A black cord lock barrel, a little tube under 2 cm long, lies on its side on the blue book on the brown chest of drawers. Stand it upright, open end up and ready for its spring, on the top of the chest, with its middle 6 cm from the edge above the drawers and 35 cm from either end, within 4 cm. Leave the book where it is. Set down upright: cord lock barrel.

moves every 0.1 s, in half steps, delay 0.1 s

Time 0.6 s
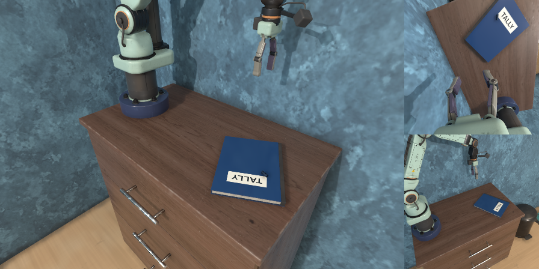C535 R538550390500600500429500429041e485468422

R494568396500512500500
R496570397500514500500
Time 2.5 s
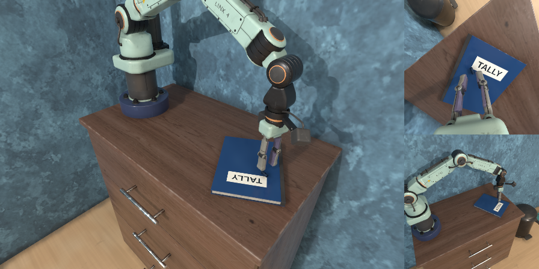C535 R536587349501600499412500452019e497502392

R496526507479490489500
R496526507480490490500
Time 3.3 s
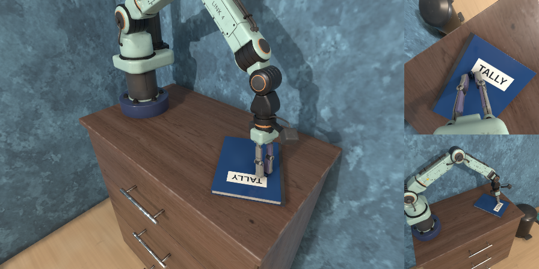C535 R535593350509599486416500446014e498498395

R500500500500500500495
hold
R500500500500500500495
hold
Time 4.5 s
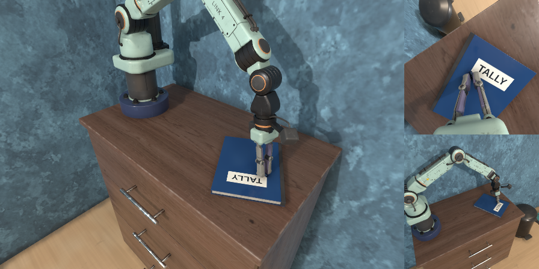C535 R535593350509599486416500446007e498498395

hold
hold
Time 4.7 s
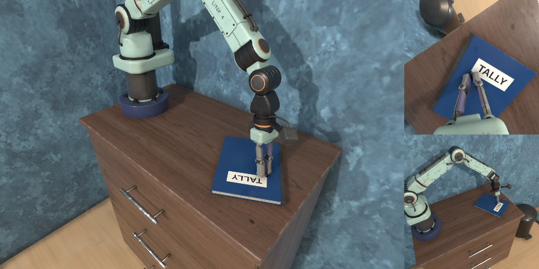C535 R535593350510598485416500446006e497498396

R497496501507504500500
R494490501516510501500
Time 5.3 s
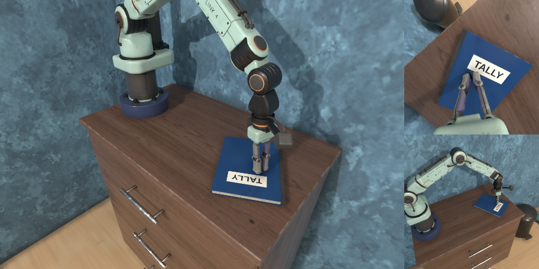C535 R532591351509600499411507455006e494498392

R448480514540526500500
R441482517540526500500
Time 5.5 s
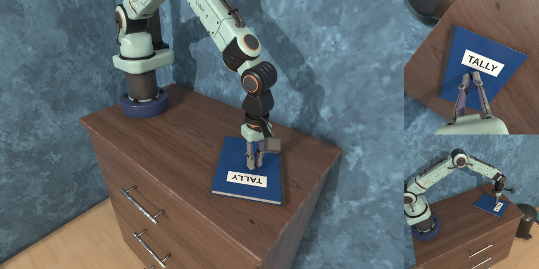C535 R529589352509599510408512463006e490498389

R432486520543526500500
R428490522543526500500
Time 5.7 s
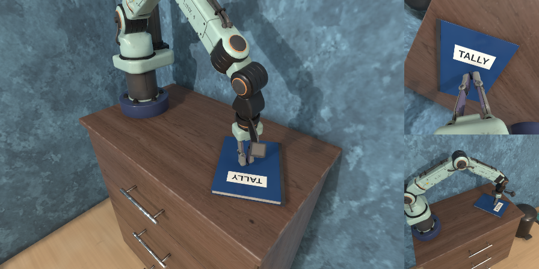C535 R524587353510597521405516472006e485498385

R423492524543526500500
R420494524540526500500
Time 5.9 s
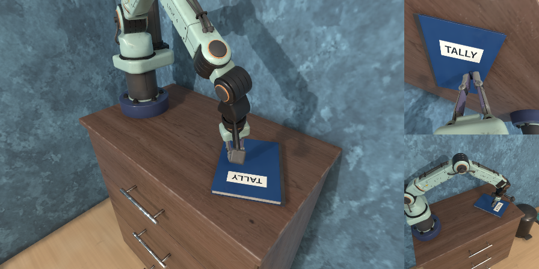C535 R517587355513594532404519482006e479498382

R417496525540526500500
R416498526540526500500
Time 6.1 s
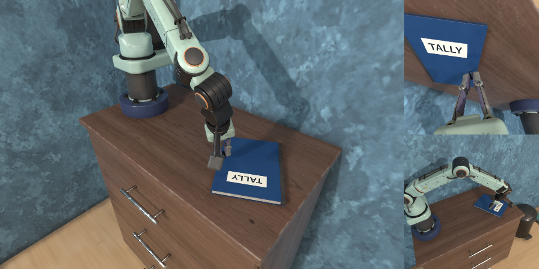C535 R510586357516589542403521492006e473499379

R415502528540526500500
R413504527540526500500
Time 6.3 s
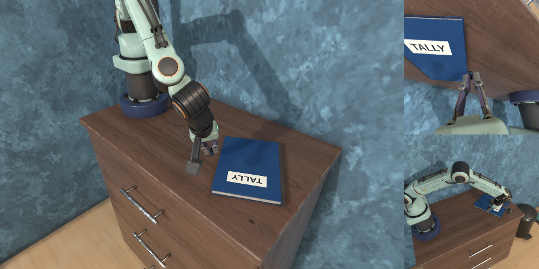C535 R503586359519584551402521502006e466500376

R416506526542526498500
R417508525542526498500
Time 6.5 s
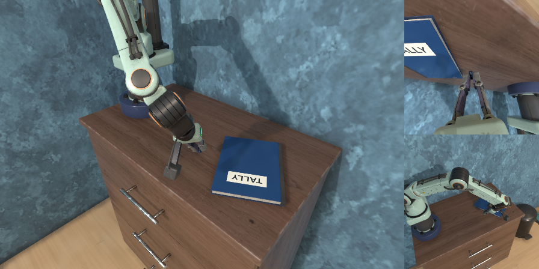C535 R496586362523577559403520512006e459501374

R421510525542526498500
R424512525540526500500
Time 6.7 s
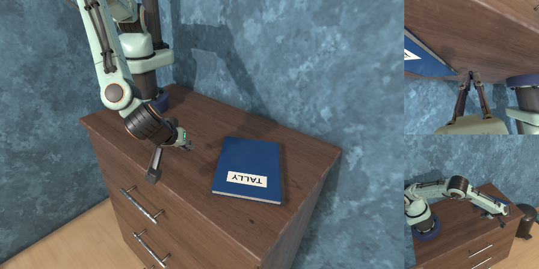C535 R489587364529570566404519522006e451504372

R428516522542526501500
R434516521542526501500
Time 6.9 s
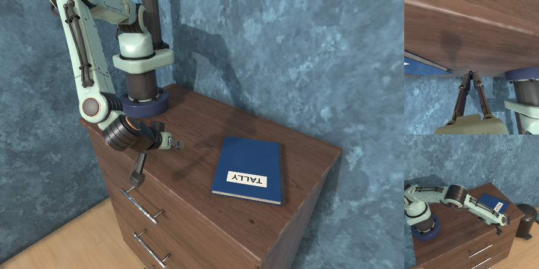C535 R483588366534561571406516531006e443508371

R440520518542526501500
R449520517539526499500
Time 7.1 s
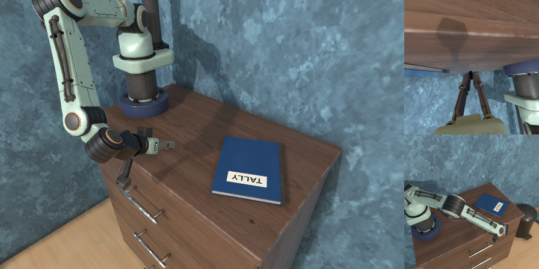C535 R477589368539552575409511540006e436513371

R461520513534522499500
R470516509529518500500
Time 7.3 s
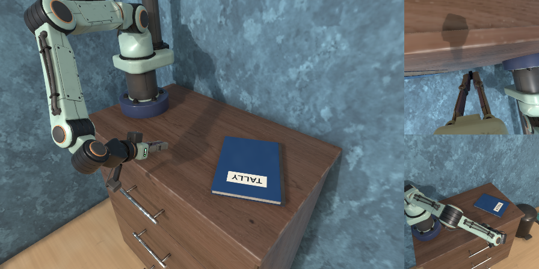C535 R473591369545544578412506548006e430519371

R482512505519512500500
R491508503512506500500
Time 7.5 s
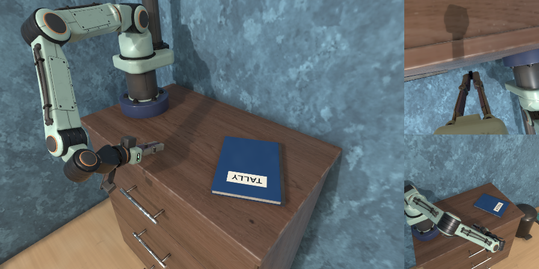C535 R470592370549537579415502553006e426525372

hold
hold
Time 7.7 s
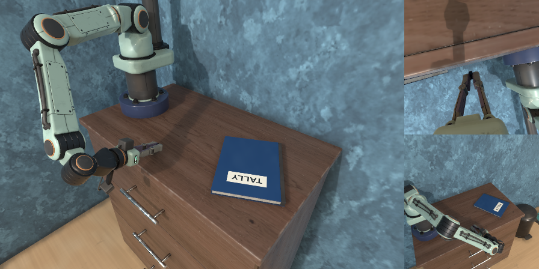C535 R470593370551535579416500554006e424527373

R500500500
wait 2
R500508500508502495500
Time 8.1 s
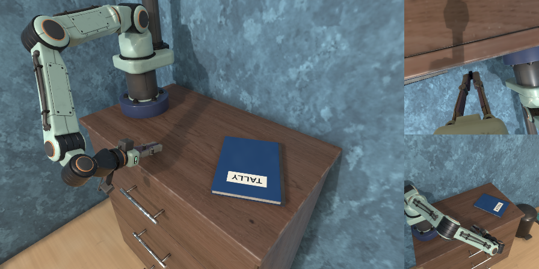C535 R469593370551534579416500554006e424528373

R498514499514502490500
R498520499520502487500
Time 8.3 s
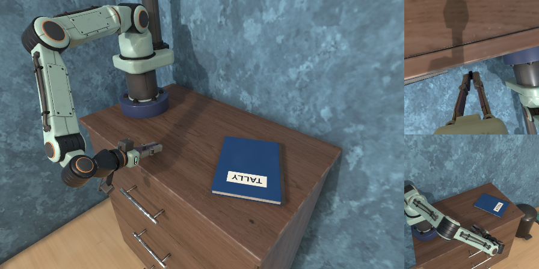C535 R469594370551532580416500554006e424528373

R498522499521500485500
R500520500517500489500
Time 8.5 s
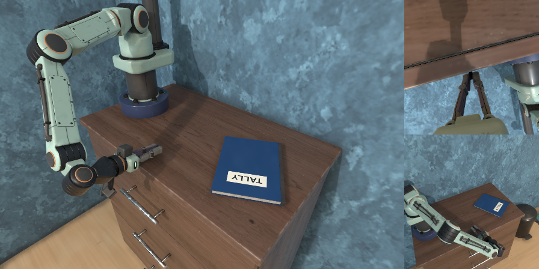C535 R469595370553525581416500555006e423534373

R500516500510500492500
R500510500
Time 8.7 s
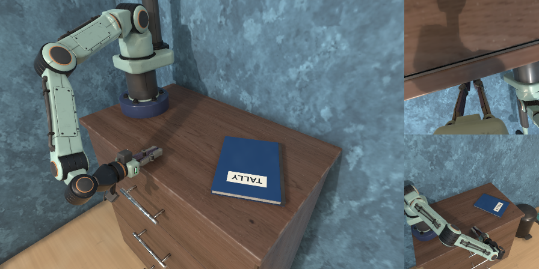C535 R469597370554519582416500555006e424540374

hold
R500504500
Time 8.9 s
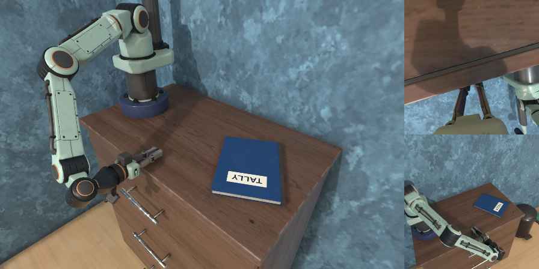C535 R469598370554518582416500555006e424542374

hold
hold
R500504500500500500515
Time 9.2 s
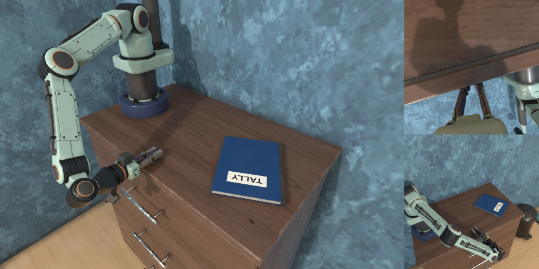C535 R469598370554517583416500555006e424543374

hold
hold
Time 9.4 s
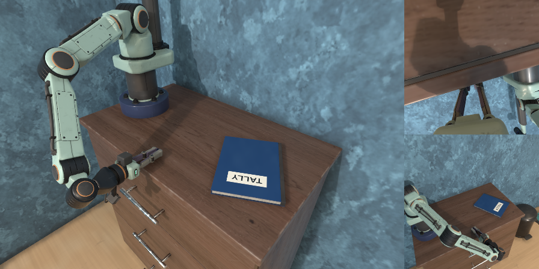C535 R469598370554517583416500555007e424543374

hold
R500498500499500502514
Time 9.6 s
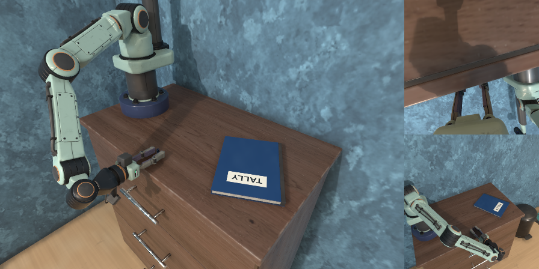C535 R469598370554517583416500555022e424543374

R500490500
R498480496
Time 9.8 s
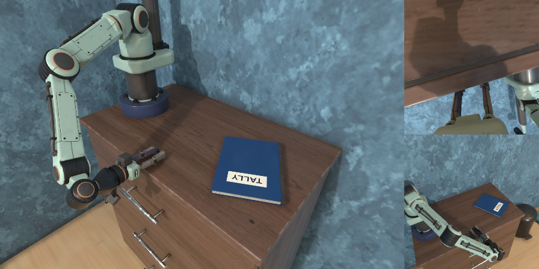C535 R469598370554517583416500555030e424543374

R495462492
R490446486
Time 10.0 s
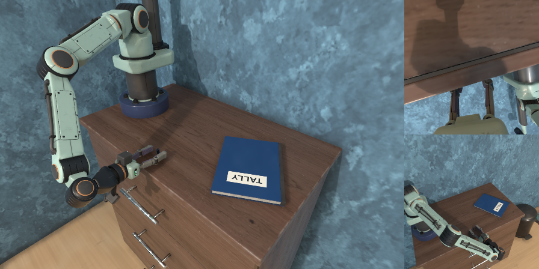C535 R469597370554518582416500555036e424542374

R485436479
R481436471
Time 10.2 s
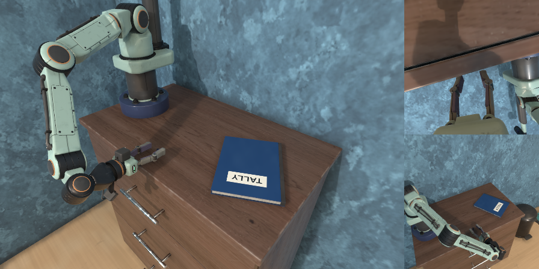C535 R469593369554518582416500555036e423539374

R479446467
R480458468
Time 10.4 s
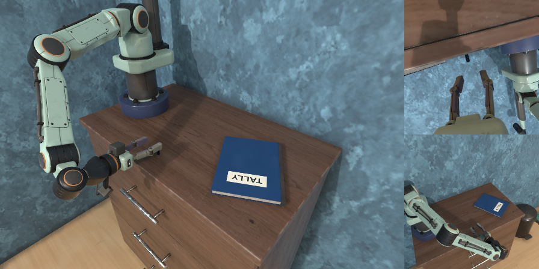C535 R467588367554518582416500555036e421536374

R487476480
hold
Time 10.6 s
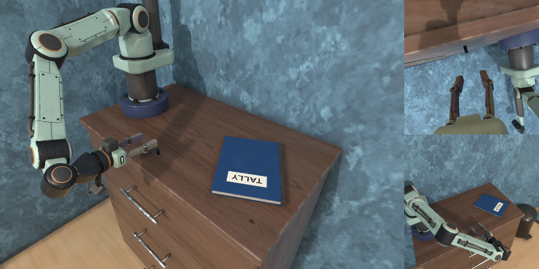C535 R465583364554518582416500555036e421534374

hold
hold
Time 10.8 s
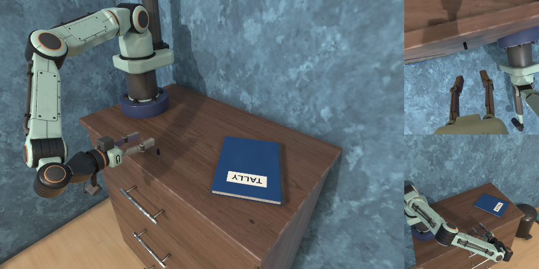C535 R464582362554518582416500555036e421534374

hold
hold
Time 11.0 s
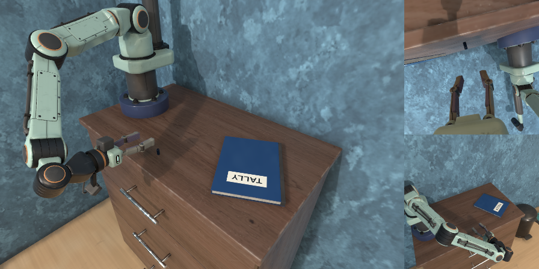C535 R464582362554518582416500555036e421534374

hold
hold
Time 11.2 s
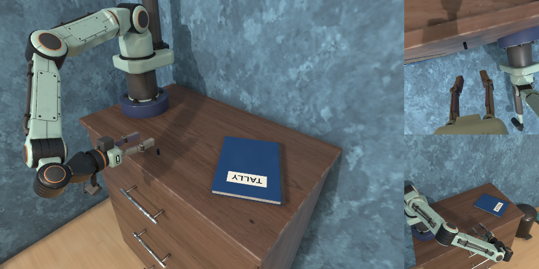C535 R465582362554518582416500555036e421534374

hold
hold
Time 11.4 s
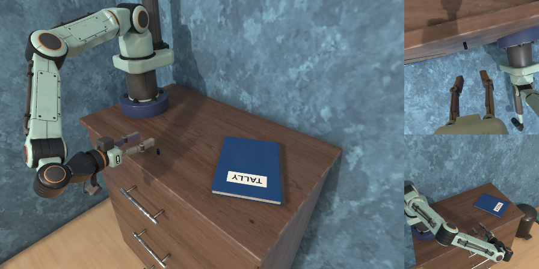C535 R465582362554518582416500555036e421534374

hold
hold
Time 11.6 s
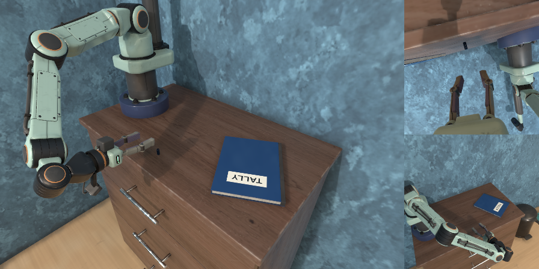C535 R465582363554518582416500555036e421534374

done
